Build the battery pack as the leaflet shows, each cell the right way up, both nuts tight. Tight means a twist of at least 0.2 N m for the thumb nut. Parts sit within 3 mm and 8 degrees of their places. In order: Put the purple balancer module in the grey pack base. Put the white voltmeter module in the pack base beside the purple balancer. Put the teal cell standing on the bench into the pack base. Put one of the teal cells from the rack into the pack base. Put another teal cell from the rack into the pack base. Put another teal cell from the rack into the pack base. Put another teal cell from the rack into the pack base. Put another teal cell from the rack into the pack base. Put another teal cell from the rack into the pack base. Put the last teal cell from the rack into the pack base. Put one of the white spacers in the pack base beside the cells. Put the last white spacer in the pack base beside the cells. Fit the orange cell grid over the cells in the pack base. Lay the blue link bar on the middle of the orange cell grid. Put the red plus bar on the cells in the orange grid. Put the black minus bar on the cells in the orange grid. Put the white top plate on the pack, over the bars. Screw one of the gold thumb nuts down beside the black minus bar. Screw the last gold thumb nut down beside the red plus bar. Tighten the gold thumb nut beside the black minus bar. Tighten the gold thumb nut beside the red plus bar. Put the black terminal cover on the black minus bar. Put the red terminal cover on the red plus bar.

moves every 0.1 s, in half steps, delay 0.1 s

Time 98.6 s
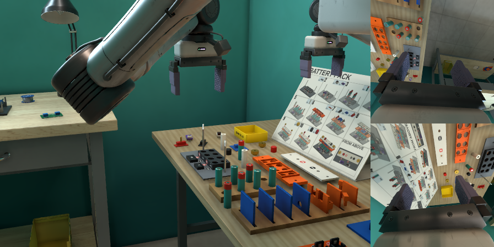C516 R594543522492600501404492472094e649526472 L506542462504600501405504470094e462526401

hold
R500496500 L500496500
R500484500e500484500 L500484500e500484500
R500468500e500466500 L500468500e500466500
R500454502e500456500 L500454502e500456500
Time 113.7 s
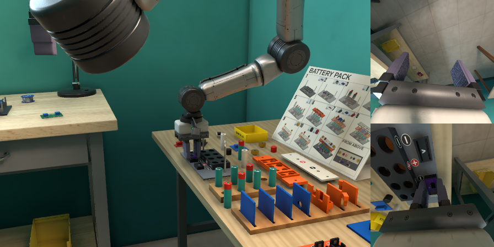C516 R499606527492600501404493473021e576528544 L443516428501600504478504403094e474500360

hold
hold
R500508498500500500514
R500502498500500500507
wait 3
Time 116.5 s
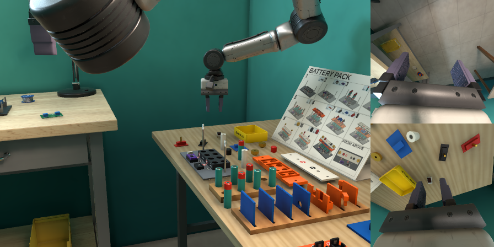C516 R520583584493600503400493506033e598506568 L443516428501600504478504402094e474500360

R526574564500512500500
R517574536500508500500
R507558514
R502540502
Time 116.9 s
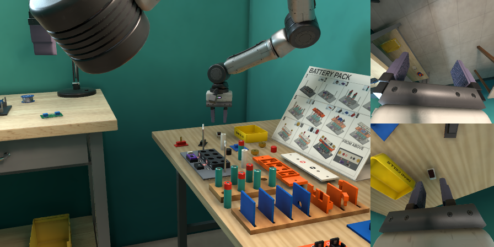C516 R524596596493600504401493514033e593510567 L443516428501600504478504402094e474500360

R500524500
R500514500
R500508498
hold
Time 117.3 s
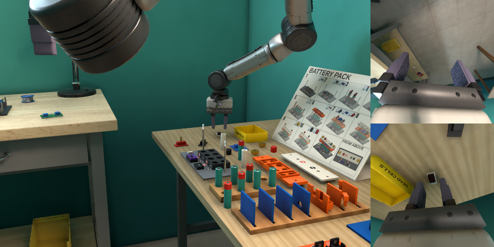C516 R525602596493600504401492514033e589512566 L443516428501600504478504402094e474500360

hold
hold
R498512500500496500500
R498524498500492500500
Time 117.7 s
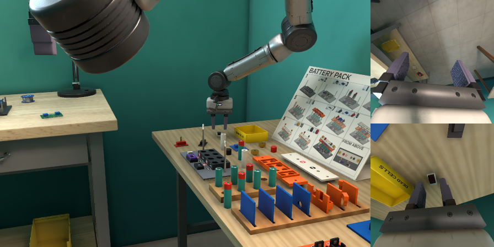C516 R525603596493600504401492514033e589513565 L443516428501600504478504402094e474500360

R499528496
R500524498500498500475
R500518502
R500510502
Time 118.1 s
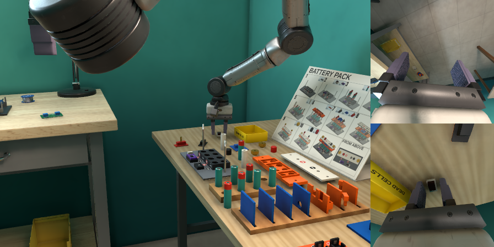C516 R525608596493600504401492510033e586515564 L443516428501600504478504402094e474500360

R500504500
hold
hold
hold
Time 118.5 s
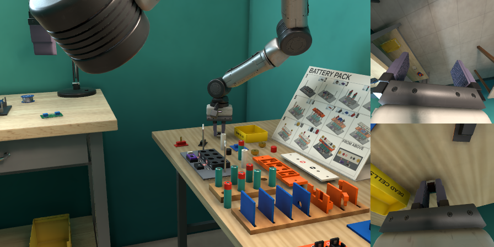C516 R525609596493600504401492510018e585515564 L443516428501600504478504402094e474500360

hold
hold
R500488500
R500470498
R500442498500496500500
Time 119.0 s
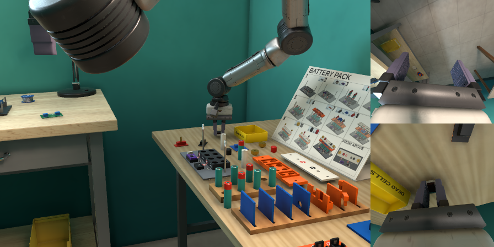C516 R525607596493600504401492510017e586515564 L443516428501600504478504402094e474500360

R499418494500490500500e545458531
R494406478500474500500
R489408463500458500500
R486428448498442500500
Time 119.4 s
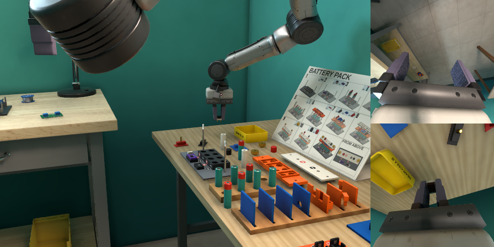C516 R525592593492600504400492501017e595507569 L443516428501600504478504403094e474500360

R483454440498430498500
R482476435498422500500
R483488433498420500500
R484494436500420500500
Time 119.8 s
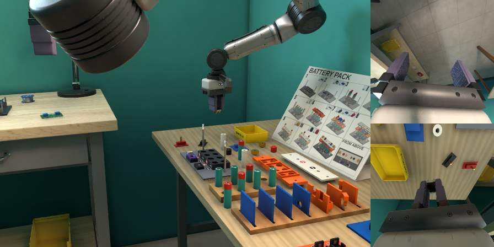C516 R523581580492600500411493454017e598499576 L443516428501600504478504402094e474500360

R484496436500422500500
R483496433500422500500
R483496433498422500500
R482496435498422500500
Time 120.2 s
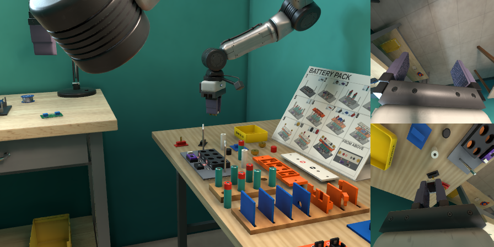C516 R523580564494600495458493409017e594497579 L443516428501600504478504402094e474500360

R482496437500420500500
R482496437500422500500
R484496436500422500500
R483494433500422500500
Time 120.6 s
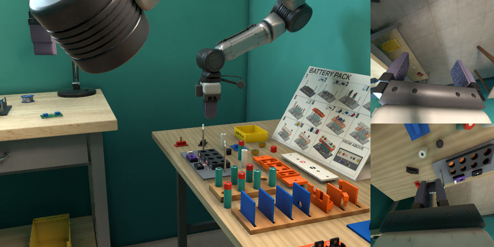C516 R522579552498600492516493401017e587498581 L443516428501600504478504402094e474500360

R483494433500422500500
R485494434498422500500
R486496436498422500500
R485496434500422500500
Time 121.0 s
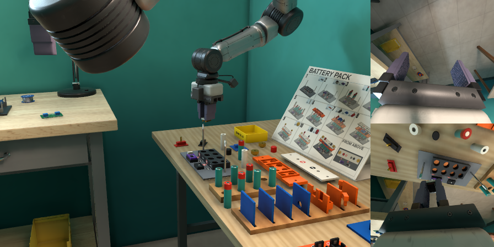C516 R520578541503600492567493427017e580501581 L443516428501600504478504402094e474500360

R483496433500422500500
R481500433500422500500
R482506437500422500500
R483522440500426500500
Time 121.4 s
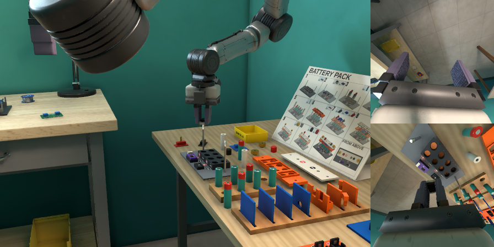C516 R515578530506600495597493476017e571506578 L443516428501600504478504402094e474500360

R484542446500432500500
R488570457498446500500
R494588470498462500500
R499582485500478500500
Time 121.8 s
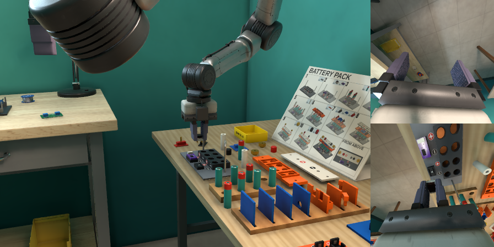C516 R510589521508600498597492521017e562512572 L443516428501600503478504402094e474500360

R499564496
R498540500
R500524500
R502514500
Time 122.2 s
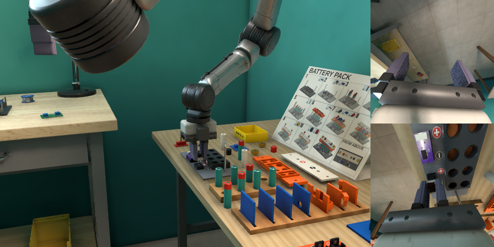C516 R510601520508600499596492527017e559517566 L443516428501600504478504402094e474500360

R502508500
hold
hold
hold
R500502500500498500500
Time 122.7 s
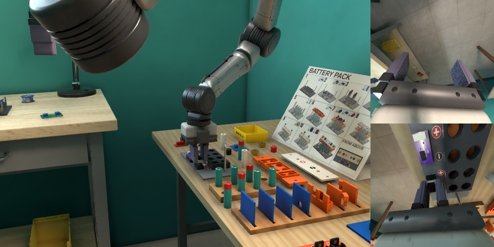C516 R510603520508600499596492527017e559517565 L443516428501600504478504402094e474500360

R502506500
R502510500
R500510500
R500512500
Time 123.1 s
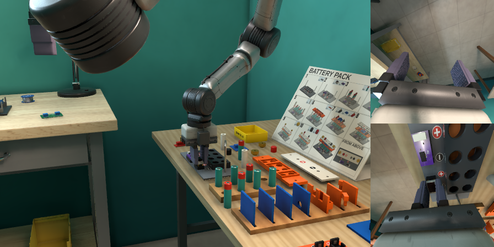C516 R510604520508600499596493528017e559517565 L443516428501600504478504402094e474500360

R500514500
R500516500
R500518502
R500516502
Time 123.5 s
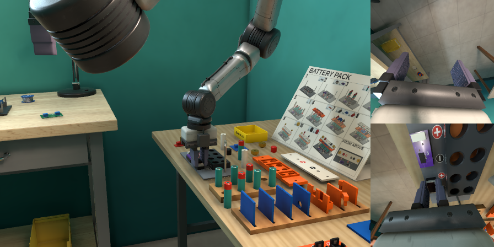C516 R510606520508600499596492528017e559518564 L443516428501600504478504402094e474500360

hold
R500500500
hold
hold
hold
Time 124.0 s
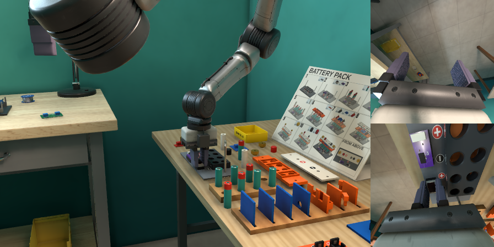C516 R510606520508600499596492528017e559518564 L443516428501600504478504402094e474500360

hold
hold
R500500500500500500514
R500500502500500500507
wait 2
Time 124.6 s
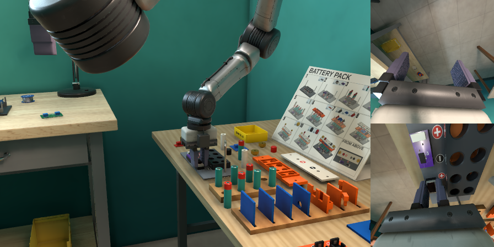C516 R510606520508600499596492528023e559518564 L443516428501600504478504402094e474500360

hold
hold
R500490500
R502476500
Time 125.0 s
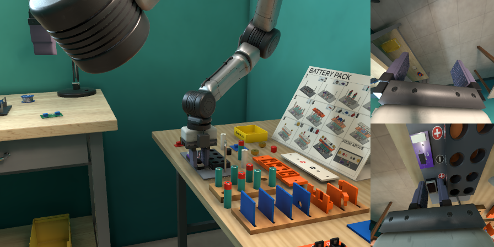C516 R510606521508600499596492528024e559518564 L443516428501600504478504402094e474500360

R507458505500506500500
R518448512500512500509
R538446524500524500500
R559450534500536500500
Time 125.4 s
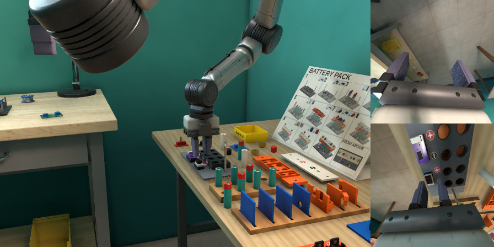C516 R513596522508600498597493522024e561515568 L443516428501600504478504402094e474500360

R571460543500546500500
R576468548500550500500
R576472550500550500500
R576476550500550500500
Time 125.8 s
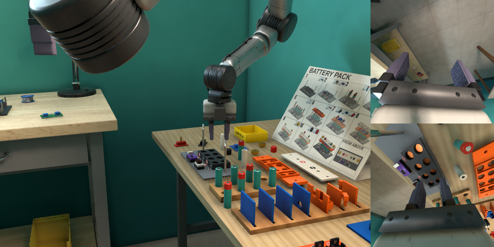C516 R529588530506600496599493489033e575506577 L443516428501600504478504403094e474500360

R572486547500548498500
R563496541500542498500
R545512529500530500500
R529524518500518500500
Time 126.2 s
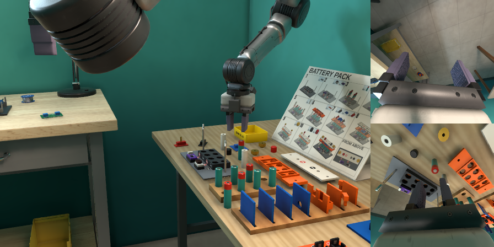C516 R544586538505600494590492457033e587495583 L443516428501600504478504403094e474500360

R515524507500510500500
R504520501
R500514500
R498508500
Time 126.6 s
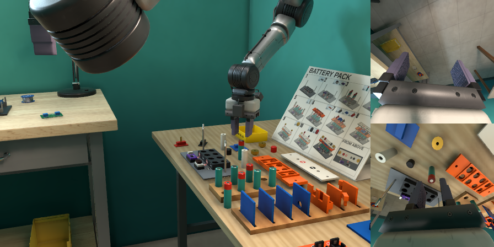C516 R547590539505600493587493451033e589495582 L443516428501600504478504402094e474500360

R500504500
hold
hold
hold
R500512500
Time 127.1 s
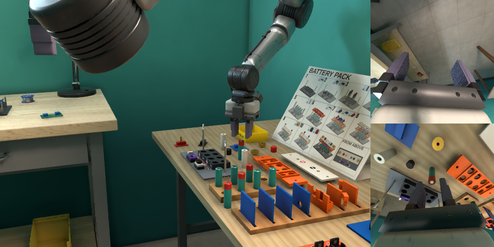C516 R547591539505600494587493452033e589496582 L443516428501600504478504402094e474500360

R500526500
R500532500
R500530500500500500475
R500522500
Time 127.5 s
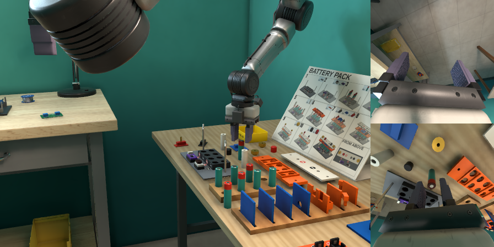C516 R547596539505600494587492452033e589498580 L443516428501600504478504402094e474500360

R500512500
R500504502
R500502502
hold
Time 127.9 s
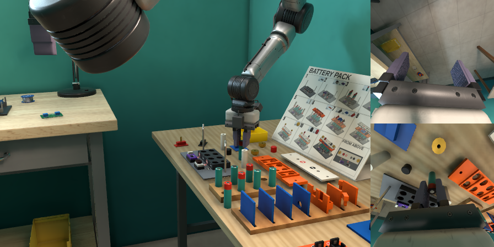C516 R547599539505600493587492452018e589500579 L443516428501600504478504402094e474500360

hold
R500490500
R498476502
R487458502500508500500
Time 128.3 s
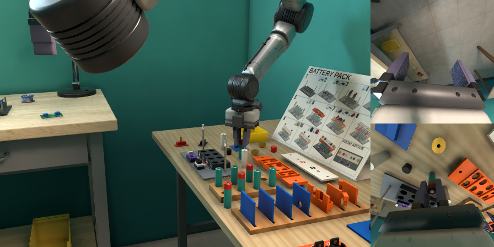C516 R547597539505600493587493452017e589500579 L443516428501600504478504402094e474500360

R473446503500520500500
R451448502500538500500
R430458505500552500500
R420470503500558500500
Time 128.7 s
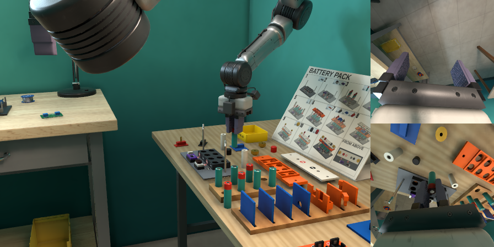C516 R540587538503600493576493435017e588497582 L443516428501600504478504402094e474500360

R418480502500560500500
R422490503500558500500
R430500503500552500500
R449514502500538500500
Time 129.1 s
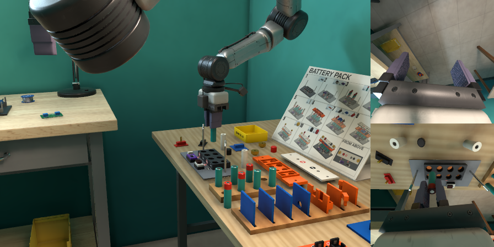C516 R522583537500600492542492409017e583504577 L443516428501600504478504402094e474500360

R469528500500522500500
R488528500500510502500
R496520499
R500512500
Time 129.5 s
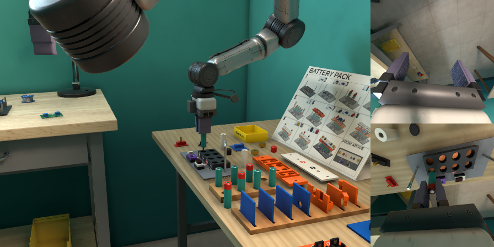C516 R516588536499600491527492404017e580510572 L443516428501600504478504402094e474500360

R500506500
hold
hold
R500502500
R500506500
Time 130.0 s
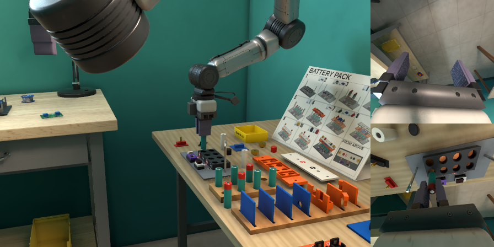C516 R516590536498600492528492404017e579511571 L443516428501600504478504402094e474500360

R500508500
R502510500
R500512500
R500512500
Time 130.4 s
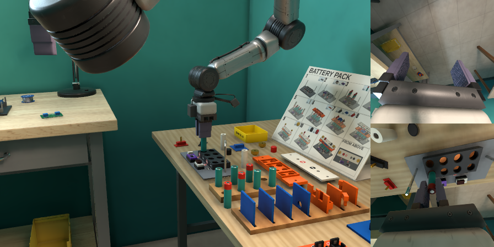C516 R516592536498600492528492404017e579511570 L443516428501600504478504402094e474500360

R500510500
R500512498
R500512498
R500512498
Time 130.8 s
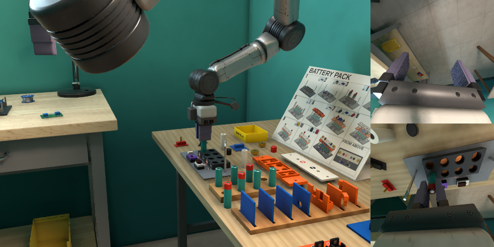C516 R516594536498600492528493404017e579512569 L443516428501600504478504402094e474500360

R500512500
R500510500
R500506498
hold
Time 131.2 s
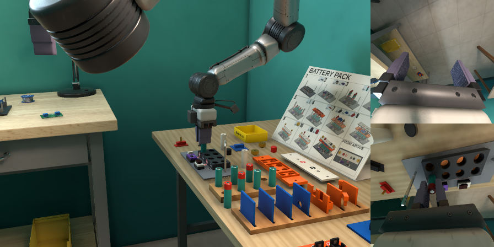C516 R516596536498600492528492404017e579513568 L443516428501600504478504402094e474500360

hold
R500502498500500500514
R500502498500500500507
hold
hold
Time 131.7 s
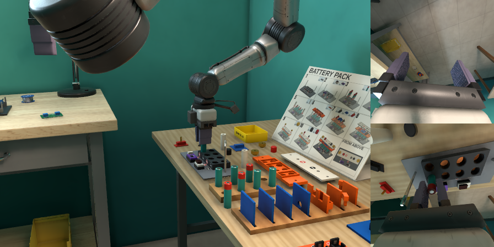C516 R516597536498600492528493404026e579513568 L443516428501600504478504402094e474500360

hold
hold
hold
hold
R500486502
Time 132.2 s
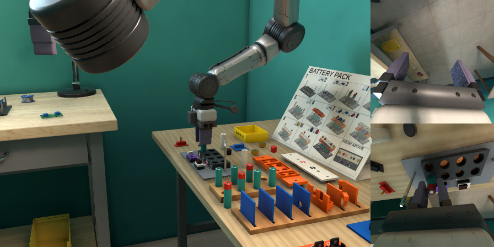C516 R516597536498600492528493404024e579514568 L443516428501600504478504402094e474500360

R500468500
R506448491
R515438476500500498509
R532442443
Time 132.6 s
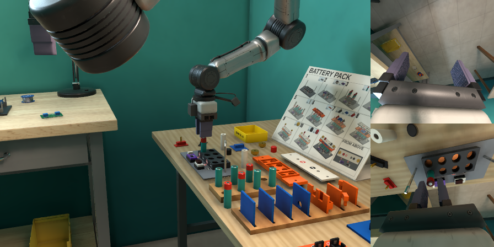C516 R517588535498600492528493404024e580511570 L443516428501600504478504403094e474500360

R548456412
R560474390
R564488382
R562494382
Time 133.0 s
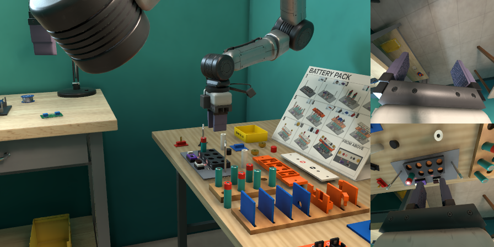C516 R528580516499600492528493404033e585513567 L443516428501600504478504402094e474500360

R562500382
R561512388
R559524397
R541538428
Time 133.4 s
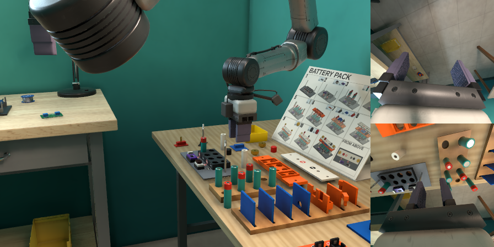C516 R541581492499600492528493404033e593520552 L443516428501600504478504402094e474500360

R522544461
R505536487
R501524496
R500514498
